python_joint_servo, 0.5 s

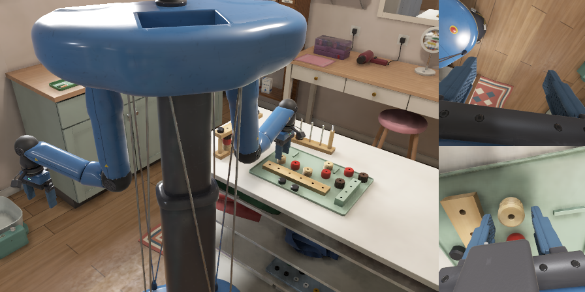R joints 50 4 101 0 -105 -86, 326 -504 851, 0 0 -100, 60 -80 0, 54. L joints 62 -9 118 0 -109 -102, 220 472 864, 0 0 -100, 64 77 0, 94. Torso joints 721. Base. Camera -1007 152 1768, 82 -23 -52, -26 -97 2
right.servo_j([0.865, 0.072, 1.765, 0.002, -1.836, -1.508])
right.gripper.move(0.054)
left.servo_j([1.074, -0.160, 2.055, 0.003, -1.896, -1.773])
left.gripper.move(0.094)
torso.move(0.721)
base.move(0.000, 0.000, 0.000)

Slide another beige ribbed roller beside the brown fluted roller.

right.servo_j([0.861, 0.065, 1.701, 0.002, -1.764, -1.504])
